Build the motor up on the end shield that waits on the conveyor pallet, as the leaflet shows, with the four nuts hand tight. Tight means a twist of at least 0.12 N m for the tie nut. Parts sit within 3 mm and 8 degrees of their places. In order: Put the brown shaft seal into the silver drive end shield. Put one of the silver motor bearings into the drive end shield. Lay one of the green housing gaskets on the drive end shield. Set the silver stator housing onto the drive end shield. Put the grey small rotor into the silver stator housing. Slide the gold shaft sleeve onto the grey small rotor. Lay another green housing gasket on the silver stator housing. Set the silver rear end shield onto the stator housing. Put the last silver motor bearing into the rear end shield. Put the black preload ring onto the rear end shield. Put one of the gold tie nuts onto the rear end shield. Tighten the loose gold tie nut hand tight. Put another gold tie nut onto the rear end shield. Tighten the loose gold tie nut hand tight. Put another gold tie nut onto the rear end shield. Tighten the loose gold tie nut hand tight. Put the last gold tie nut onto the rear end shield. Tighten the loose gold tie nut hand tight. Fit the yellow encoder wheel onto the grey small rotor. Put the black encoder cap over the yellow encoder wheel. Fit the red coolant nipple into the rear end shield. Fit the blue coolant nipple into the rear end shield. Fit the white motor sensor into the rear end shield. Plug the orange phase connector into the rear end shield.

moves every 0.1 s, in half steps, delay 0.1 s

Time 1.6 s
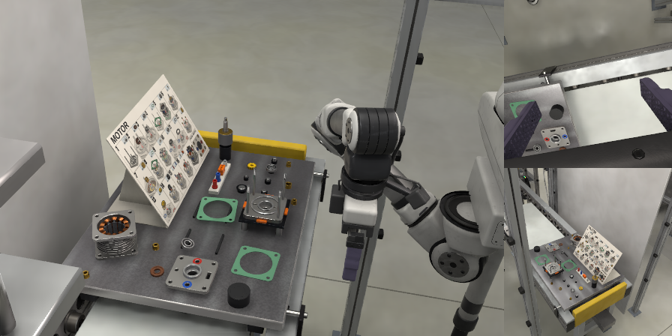C533 R549649417500600500481500402110e552634496

hold
R500496500
R500482500e500482500
R500464500e500464500
R501450499e501452499
R500448500e501454496
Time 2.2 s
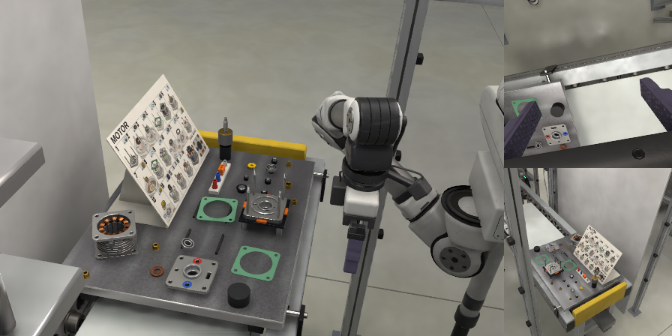C533 R549642417500600500481500402110e553628496

R500454500e501458499
R500460500e500460500
R500462500e499460501
R500462500e499460501
R500472500e499466504
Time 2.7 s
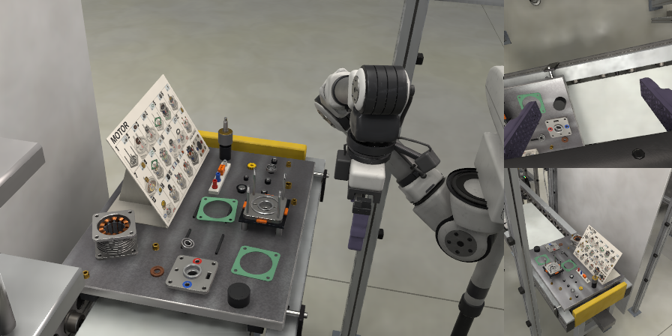C533 R549632417500600500481500402110e553619496

Re499482504
hold
hold
hold
hold
R502506527500504500500
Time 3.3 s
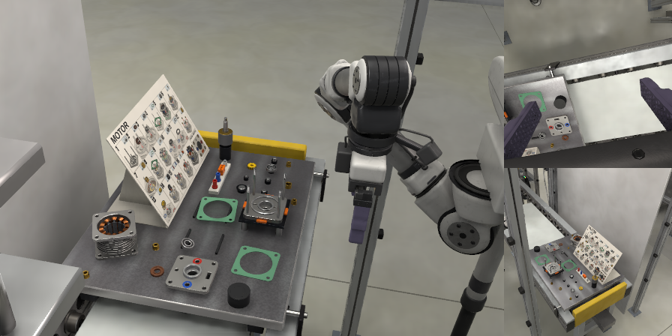C533 R549629417500600500481500402110e552615496

R502512555500510500500e523512554
R502516581500516500500e542516578
R501518593500518500500e554518587
R499522600500518500500e563524590
R499522603501518499500e571522587
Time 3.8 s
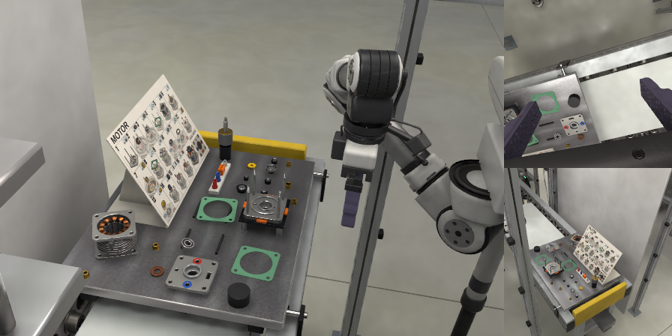C533 R549633435499600500470500405110e563619516

R501522605501518499500e583520581
R502520603500518500500e590518574
R502520600500518500500e592518566
R502518598501516499500e589516555
R502518581503514500500e575516541
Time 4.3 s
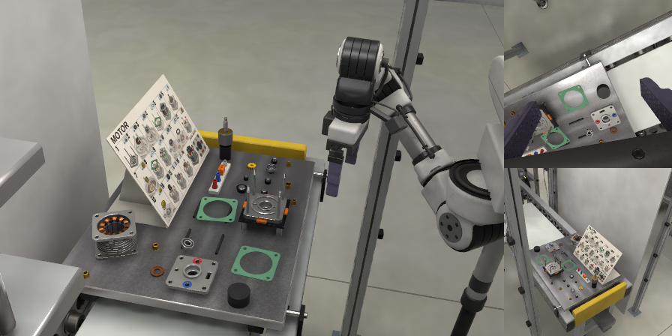C533 R549639462500600499455499411110e586625534

R502516561503512500500e555512527
R502508533e531506514
R500502511500502500500
hold
hold
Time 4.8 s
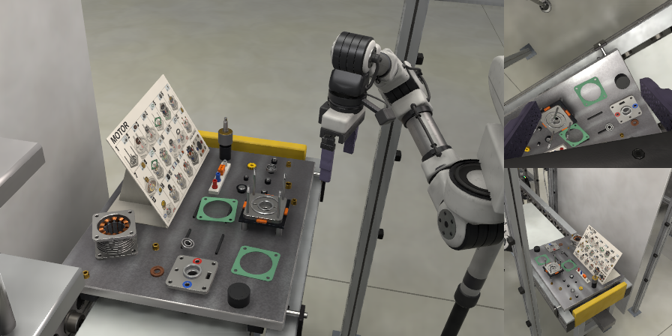C533 R550642472500600500449500414110e594627538

B502498501
B509492503
B520483506
B530474510
B537467513
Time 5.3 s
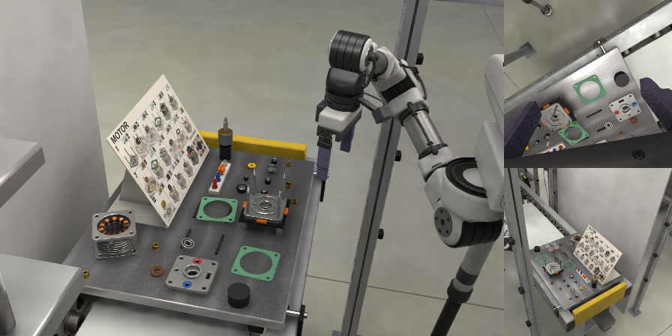C533 R547641474500600501450500413110e590627541

B541464514
B542463514
B541465513
B536468512
B529475510
